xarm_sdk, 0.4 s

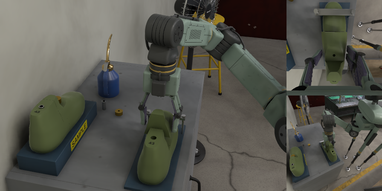R 535 225 1022, 0 1 -100, -91 -41 0, 71. Base. Camera 121 853 1539, 52 -69 -51, -80 -61 2
arm.set_servo_cartesian([534.8, 224.7, 1021.8, -179.7, 0.5, -65.8])
arm.set_gripper_position(503)
base.move(0.0, 0.0, 0.0)

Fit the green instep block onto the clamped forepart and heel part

arm.set_servo_cartesian([532.3, 223.5, 1009.8, -177.1, 0.1, -65.8])
arm.set_gripper_position(436)
base.move(-0.3, 0.1, 0.0)
